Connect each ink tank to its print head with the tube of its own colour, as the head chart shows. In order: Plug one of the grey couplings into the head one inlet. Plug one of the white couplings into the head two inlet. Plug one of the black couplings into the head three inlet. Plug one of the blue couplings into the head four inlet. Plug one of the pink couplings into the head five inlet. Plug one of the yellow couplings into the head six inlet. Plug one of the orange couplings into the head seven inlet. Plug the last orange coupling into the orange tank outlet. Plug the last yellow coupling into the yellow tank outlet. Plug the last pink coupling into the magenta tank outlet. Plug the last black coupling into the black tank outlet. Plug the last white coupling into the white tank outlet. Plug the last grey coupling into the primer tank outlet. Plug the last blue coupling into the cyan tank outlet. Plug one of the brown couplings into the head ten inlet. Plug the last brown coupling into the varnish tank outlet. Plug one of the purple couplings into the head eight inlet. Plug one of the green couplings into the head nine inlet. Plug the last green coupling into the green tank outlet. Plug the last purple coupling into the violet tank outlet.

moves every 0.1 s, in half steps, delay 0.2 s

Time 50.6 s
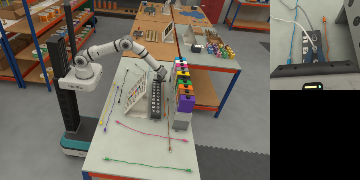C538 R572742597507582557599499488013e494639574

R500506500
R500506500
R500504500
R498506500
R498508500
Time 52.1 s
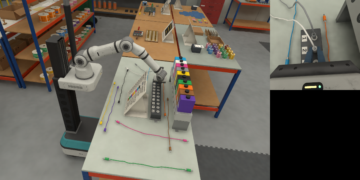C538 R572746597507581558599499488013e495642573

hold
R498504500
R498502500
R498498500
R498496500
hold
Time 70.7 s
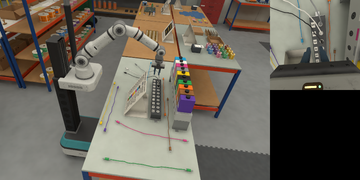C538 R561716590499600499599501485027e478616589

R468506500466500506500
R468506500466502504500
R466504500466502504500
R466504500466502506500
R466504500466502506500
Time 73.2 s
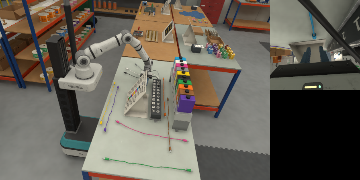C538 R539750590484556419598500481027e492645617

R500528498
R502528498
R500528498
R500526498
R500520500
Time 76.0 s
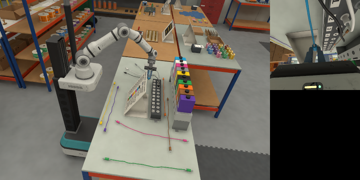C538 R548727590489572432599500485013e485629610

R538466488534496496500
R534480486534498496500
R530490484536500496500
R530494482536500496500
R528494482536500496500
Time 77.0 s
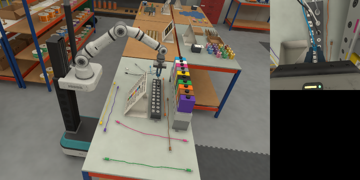C538 R567715582499600493599500488013e482620586

R508520486534500496500
R504524488534500496500
R502528488536500496500
R502528488536500496500
R502530486536500498500
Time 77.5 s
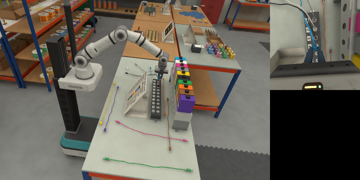C538 R569721578503597525599500488013e484624574

R502528486536500496500
R502536488532502496500
R500542490526502498500
R500550494518500498500
R500552496510500498500
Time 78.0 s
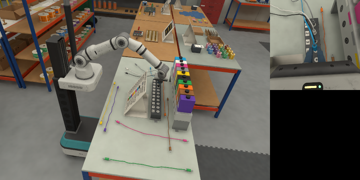C538 R570730575507585553599500488013e488633564

R500542500
R500528500
R500512500500500500500
hold
hold
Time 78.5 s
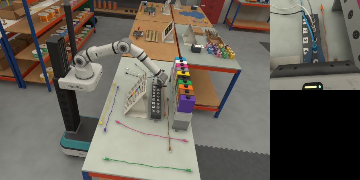C538 R570740574507582557599500488013e491640561

hold
R498504502504500500500
R498508502506500500500
R500510502508500500500
R500508502508500498500
R498508504508500498500
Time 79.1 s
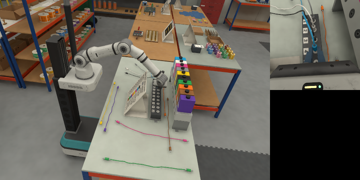C538 R570741575507580560599500488013e492641560

R498508504508500500500
hold
hold
hold
hold
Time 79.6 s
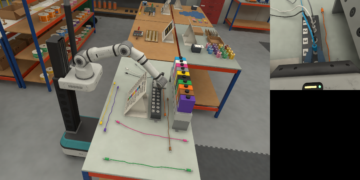C538 R570743575508577564599500488013e493644559

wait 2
R498502500
R498504498
R500504498
R500502498
R500502500
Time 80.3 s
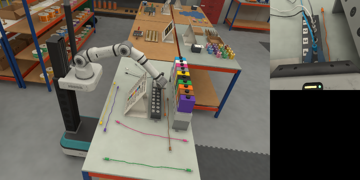C538 R569743575508577564599500488013e493644559

R498502500
R500502500
R500502500
R500504498
hold
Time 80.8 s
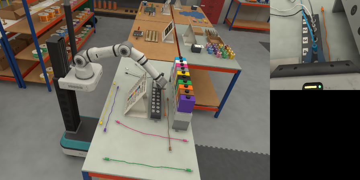C538 R570744575508577564599500488013e493644559

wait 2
R498504498
hold
R498506496
hold
R498506496
R498506494
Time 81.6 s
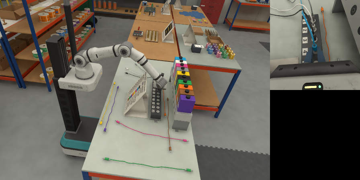C538 R570744575508576564599500488013e493645559

R498508494
hold
R498508494
R498508492
R498510492
hold
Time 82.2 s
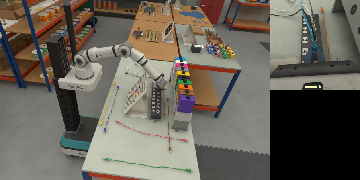C538 R570745575508576565599500488013e493645558

R498510494
R498508494
R498508494
hold
R500508494
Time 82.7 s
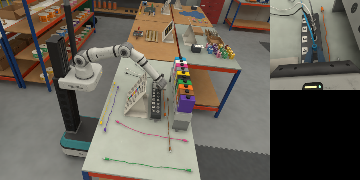C538 R570745574508576565599500488013e493646558

hold
hold
hold
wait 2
R498510494
hold
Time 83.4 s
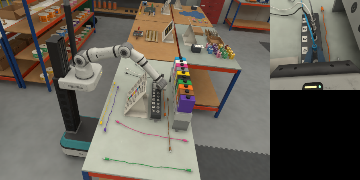C538 R570745574508576565599500488013e493646558

R498512494
hold
R498512494
hold
R498512496
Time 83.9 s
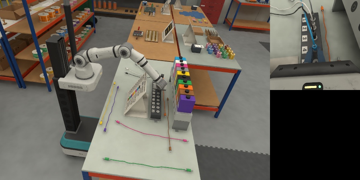C538 R569746574508576565599500488013e493646558

R498514496
R498516496
hold
R498512498
hold
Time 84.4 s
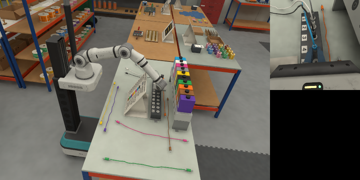C538 R569747573508576565599500488013e493647557

hold
R498508498
R498504496
R498500496
R498496498
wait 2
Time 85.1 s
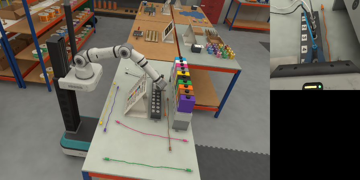C538 R569747573508576564599500488013e493646558

R498498500500500500500
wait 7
R500498500500500500514
hold
hold
R498500500
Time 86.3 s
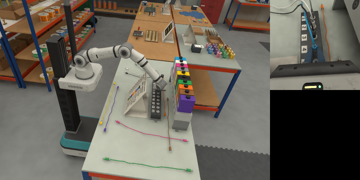C538 R569747573508577564599500488017e493646558

hold
R500500500
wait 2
R500498500
R498486496
R498472492
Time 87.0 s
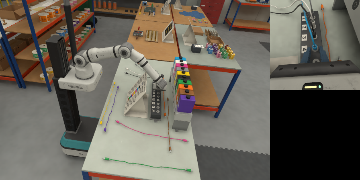C538 R569747573508577564599500488027e493646558

R498454486
R498440484498500502500
R498424484496504506500
R496416488494506508500
R496410490492508512500
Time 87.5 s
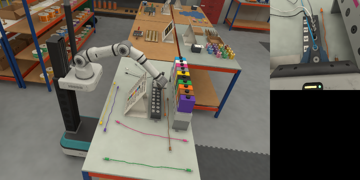C538 R569736570508577563599501487027e489638558

R496406490490512514500
R494408488488514516500
R488414482486514518500
R482424470486514518500
R474432458486516518500
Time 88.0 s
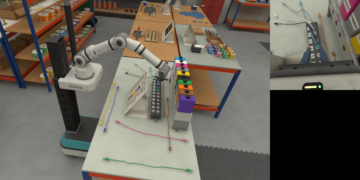C538 R568711567504583555596511476027e483626561

R462442446486516520500
R456448438484518522500
R454452432482518524500
R452452430482518524500
R450452430482520524500
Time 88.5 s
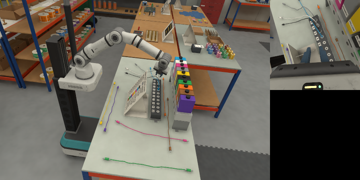C538 R558694554495590543588524458027e476618559

R450450428484520524500
R450450430484518524500
R452454432482518524500
R450462434482518522500
R448474434484518522500
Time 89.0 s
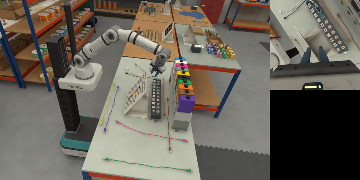C538 R544681535482593531572534439027e471615554

R444496434484518524500
R442514434482520524500
R440528436482520524500
R438534436482518524500
R440536438482518524500
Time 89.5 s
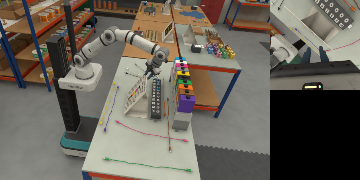C538 R531678519468592522553537424027e469615550

R442536440482518524500
R442534442482518524500
R440532442482520524500
R440532440482520524500
R438534440482520524500
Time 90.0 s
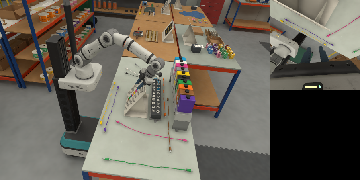C538 R512688501449585515528532410027e467618542

R438536438482518524500
R438536438482518524500
R440536442482518522500
R446540448484518520500
R456550460486514518500
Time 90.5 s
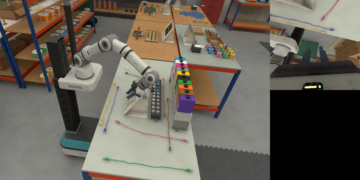C538 R495698485434574513504521402027e466625533

R466562470488512516500
R476576480490510512500
R482586486492508510500
R486590492494506510500
R488592494494506508500
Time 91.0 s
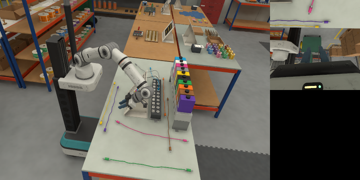C538 R485715476425565514489509401027e469637524

R488592494494506508500
R488588494494506506500
R490578494494506506500
R490568494494506506500
R492550496496504504500
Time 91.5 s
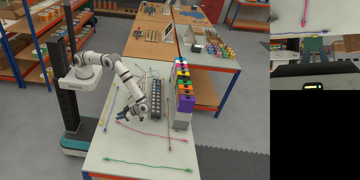C538 R482739474421559516483503402027e473654519

R494530498498502502500
R498512498
hold
hold
hold
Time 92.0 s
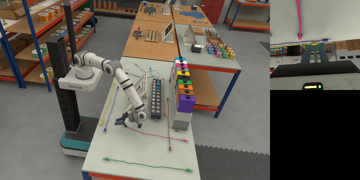C538 R480749473420557516480500402027e474661517

R500502506500504500500
R502504512500510500500
R502506522500516500500
R504506530500520500500
R504508534500524500500
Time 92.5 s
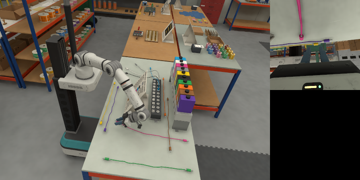C538 R481750476421557522474500404027e474661517

R506510534500526500500
R504512532500524500500
R504514528500522500500
R504520518500514500500
R502526508500506500500
